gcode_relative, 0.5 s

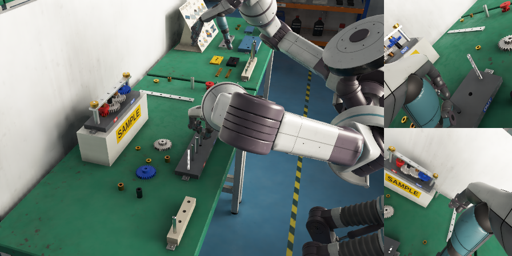R 684 -118 371, 0 0 -100, 100 0 0, 119, tips 21 -13 152, 30 130 154, 6 130 155. L 662 73 71, 9 -6 -99, -89 45 -10, 0, tips 24 -41 133, 28 -66 136, 9 -56 78. Base. Camera 266 1194 877, 30 -78 -55, -93 -36 0

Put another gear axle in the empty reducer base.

T2 G91 G1 X0.6 Y0.2 Z-10.7
